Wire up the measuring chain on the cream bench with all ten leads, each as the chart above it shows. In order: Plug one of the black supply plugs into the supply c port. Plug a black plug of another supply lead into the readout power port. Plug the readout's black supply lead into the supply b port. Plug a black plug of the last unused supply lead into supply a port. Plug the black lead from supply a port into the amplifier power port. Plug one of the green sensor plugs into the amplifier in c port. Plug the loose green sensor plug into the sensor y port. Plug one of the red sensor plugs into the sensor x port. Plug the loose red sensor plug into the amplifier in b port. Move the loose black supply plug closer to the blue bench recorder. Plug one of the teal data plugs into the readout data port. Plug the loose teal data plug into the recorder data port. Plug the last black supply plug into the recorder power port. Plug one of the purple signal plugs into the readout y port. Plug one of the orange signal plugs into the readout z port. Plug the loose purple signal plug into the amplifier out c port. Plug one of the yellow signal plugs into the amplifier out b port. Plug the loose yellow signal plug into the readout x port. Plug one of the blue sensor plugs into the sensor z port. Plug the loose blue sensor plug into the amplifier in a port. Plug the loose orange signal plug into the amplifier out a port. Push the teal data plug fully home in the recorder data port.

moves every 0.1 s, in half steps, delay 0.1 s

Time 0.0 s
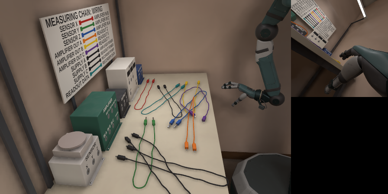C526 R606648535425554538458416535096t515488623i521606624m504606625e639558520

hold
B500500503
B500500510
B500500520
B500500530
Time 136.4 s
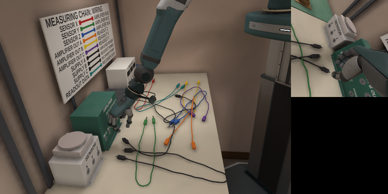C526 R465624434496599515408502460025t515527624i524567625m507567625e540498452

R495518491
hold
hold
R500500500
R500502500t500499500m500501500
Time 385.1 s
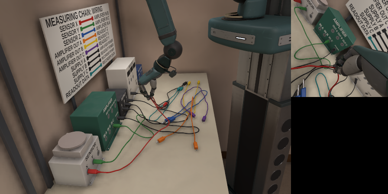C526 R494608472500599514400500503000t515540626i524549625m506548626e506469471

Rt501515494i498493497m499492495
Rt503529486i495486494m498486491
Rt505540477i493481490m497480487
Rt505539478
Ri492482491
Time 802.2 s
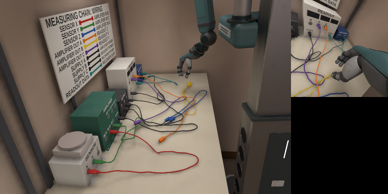C526 R541608526482598489449500586028t515526624i524568626m507569625e563469514

B491500500
R500500502 B498500503
B501500507
B501500513
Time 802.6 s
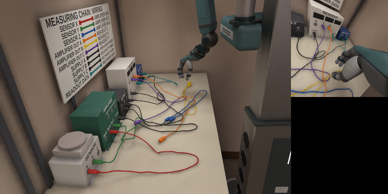C526 R541608523482598489449500586028t515526624i524568626m507569625e563469511

B500500519
B500500524
B500500528
R500500500 B500500533
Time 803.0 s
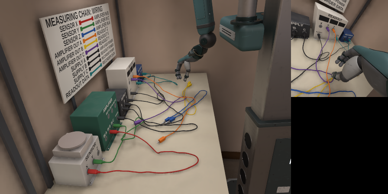C526 R536608518483598488443500582028t515526624i524568626m507569625e558469507

B500500538
B500500543
B500500548
B500500553
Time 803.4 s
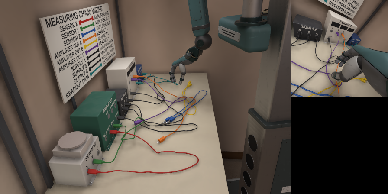C526 R528608507485598486434501575028t515526624i524568626m507569625e550469498

B500500556
B500500560
B500500564
R499500498 B500500567
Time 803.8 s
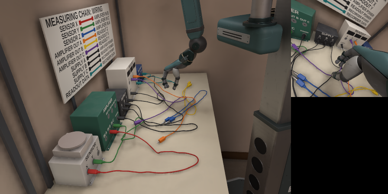C526 R518608490487598483422501562028t515526624i524568626m507569625e541469485

R499500497500498500500 B500500571
B500500573
R500498500500500500500 B500500576
B500500578
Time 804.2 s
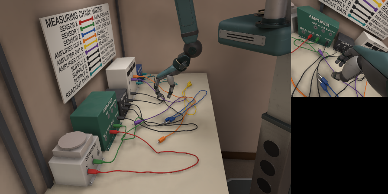C526 R509608467492598481410501543028t515526624i524568626m507569625e534469466

R502500501 B500500580
B500500582
B500500584
B500500585
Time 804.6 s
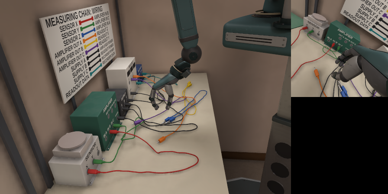C526 R507608439497598480402501519028t515526624i524568626m507569625e531469445

B500500585
B500500585
B500500586
B500500586
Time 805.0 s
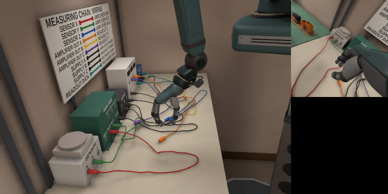C526 R512608410502598479400501493028t515526624i524568626m507569625e533469422

B500500584
B500500583
B500500582
B500500581
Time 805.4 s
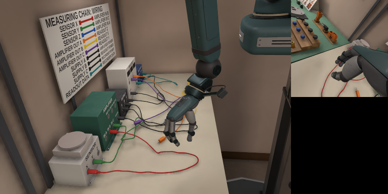C526 R523608384507598481405501468028t515526624i524568626m507569625e541469401

B500500579
B500500576
B500500573
B500500570
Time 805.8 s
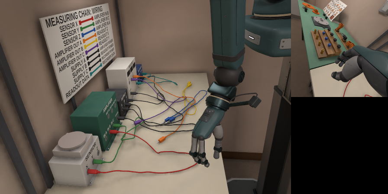C526 R538608365511598482414501449028t515526624i524568626m507569625e550469387

B500500567
B500500564
B500500560
B500500556
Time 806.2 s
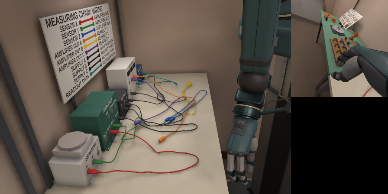C526 R557608349515598485428501431028t515526624i524568626m507569625e566469372

B500500551
B500500547
B500500542
B500500537
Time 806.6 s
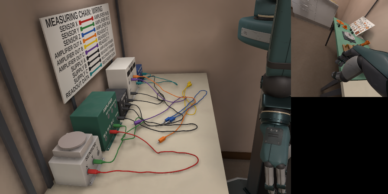C526 R573608341517598488439501420028t515526624i524568626m507569625e577469365

B500500533
B500500528
B500500522
R497500501 B500500517
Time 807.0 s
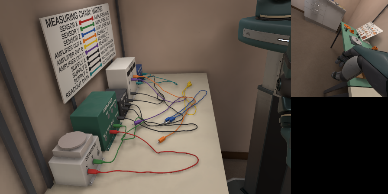C526 R583608337518598490447501415028t515526624i524568626m507569625e584469361

B500500512
B500500506
hold
hold
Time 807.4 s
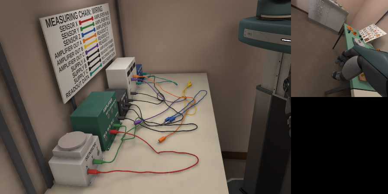C526 R585608336518598490450501414028t515526624i524568626m507569625e585469361

R477498520500508500500i500499500m500499500
R452494542500516500500
R430492560500524500500
R415492573500532500500
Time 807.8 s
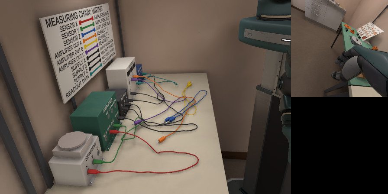C526 R581607340517598489445501417027t515526624i524568626m507568625e581469362

R405492582500536500500
R401490586499538502500
R400490592499540502500
R404492597500542500500
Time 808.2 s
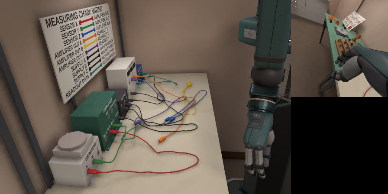C526 R559605359513598484422500437027t515526624i524568626m507568625e558468375

R413496603502542501500
R419498608502542501500
R425498615502544501500
R429500619502546501500
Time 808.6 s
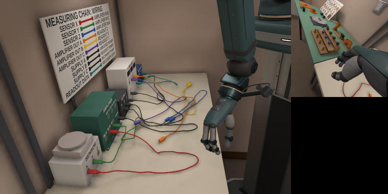C526 R543604377509598481408501461027t515526624i524568626m507568625e545468387

R431500620502546501500
R431500620501544503500
R431500620501544503500
R433502621502542501500
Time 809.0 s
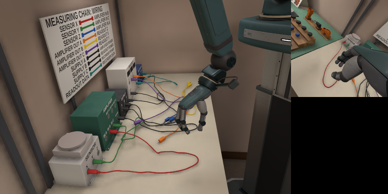C526 R526604405501598479400500498027t515526624i524568626m507568625e530468416

R432504618502540501500
R431510616502536501500
R428516612502532501500
R428522608502530501500
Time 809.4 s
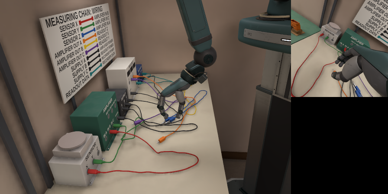C526 R511606429495598479403500526027t515526624i524568626m507568625e528468438

R428526603502526501500
R427530601502522501500
R428530599502520501500
R429532595500518500500
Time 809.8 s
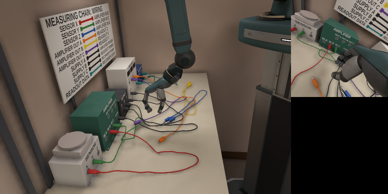C526 R495612450491598481410500544027t515526624i524568626m507568625e527474452

R440536582500516500500
R454538567502512501500
R471538544502506501500
R486534525
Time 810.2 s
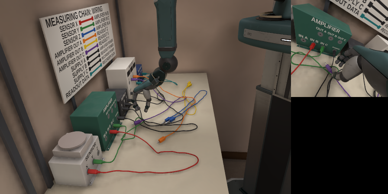C526 R484619464489598482415501552027t515526624i524568626m507568625e526480459

R495520511
hold
hold
hold
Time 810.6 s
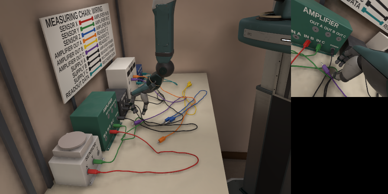C526 R481623467489598483415500553027t515526624i524568626m507568625e526485461

R494508489t500499500i500502500m500502500
R489518477499496502500
R486526474500494500500m500501500
R489530477500494500500
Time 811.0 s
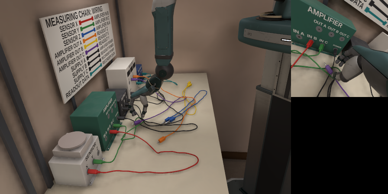C526 R480627464489598482414500551030t515525624i524569626m507569625e524489458

R493530486
R498526495
R498514499
hold
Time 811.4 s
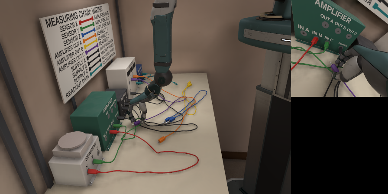C526 R479632462489598482413500550030t515525624i524569626m507569625e523494457

R500500500
Rt500506500i500492500m500494500
Ri500494500m500495500
Rt501511497i499494498m500495498
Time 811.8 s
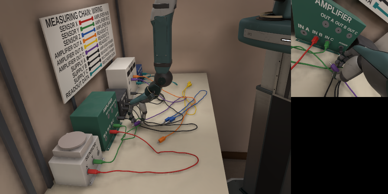C526 R479632462489598482413500550021t515529624i524564626m507565626e523494457

Rt500504500i500494500m500495500
Ri500495500
Rt500495501i500498500m500496501
Rt500502499i499497499m500498499
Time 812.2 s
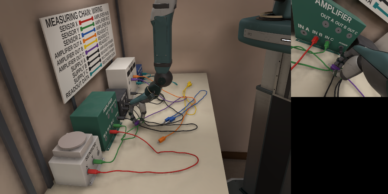C526 R479632462489598482413500550014t515531624i524559626m507561626e523494457

Rt502518494i498490497m499492496
Rt503531487i497484494m499486493
Rt505535483i497481492m499484492
hold
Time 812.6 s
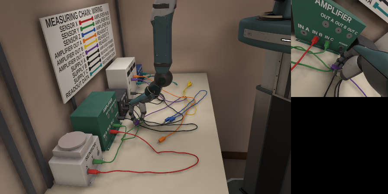C526 R479632462489598482413500550008t515535623i525557625m507558624e523494457

hold
Rt505533484i493485493m497485492
Rt505530486i493488494m497486493
Rt505526489i495488495m498488494
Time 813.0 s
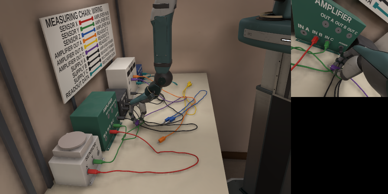C526 R479632462489598482413500550008t514535623i524557625m506559625e523494457

Rt504524490m500489495
R500494500
R500478500i497487495
R500464500496504498500t503523491
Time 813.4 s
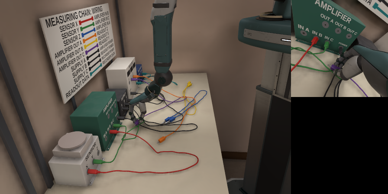C526 R478630462489598482413500550008t514535623i524557625m507559625e523492457

R501456503491510496500m499489495
R498452504485518493500
R497458507477528492500i497488495
R498466508473538487500
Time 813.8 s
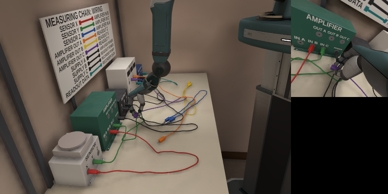C526 R478620462490596472421509561008t514535623i524557625m506559625e525482457

R498472508471542487500
R496474509471544487500t503525490i498487495
R498476510472546485500
R500476509474546484500
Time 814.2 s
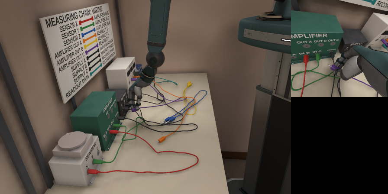C526 R478614463487589455448532579008t513535623i524557625m506559625e528476458

R500474509474548484500
R500474509477548483500t503523490i497488495
R498474508479548484500
R498476508482548483500t502522491i497489495
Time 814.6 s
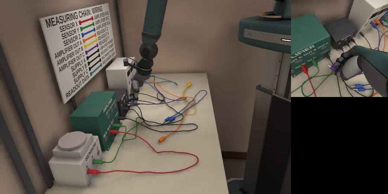C526 R478609464480582446483551584008t513535623i524557625m506559625e530471459

R497476507484548482500
R495484506486544483500t503524490i497488495m499488494
R486498507491534487500t503525490i497487495
R478512505493522490500t503526489m499487494
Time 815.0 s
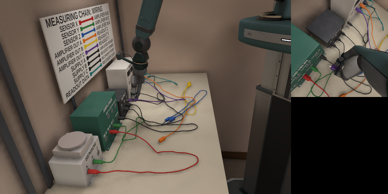C526 R476605466471579446517560578008t513535623i523557625m506559625e530470459

R473524505496510494500
R471530506499504497500
R473530505t504525490
R480524504
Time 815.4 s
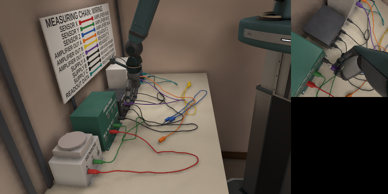C526 R470611467471579446523561576008t512535623i523557625m506559625e527478459

R490512502
hold
Rt503524490m500488494
hold
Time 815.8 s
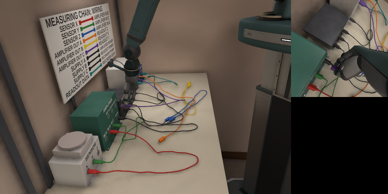C526 R468613467471579446523561576008t512535623i523557625m506559625e526480459

hold
R493498501500502500500t503523491i499488495
R486498502500504500500
R486500502499506497500i498490496
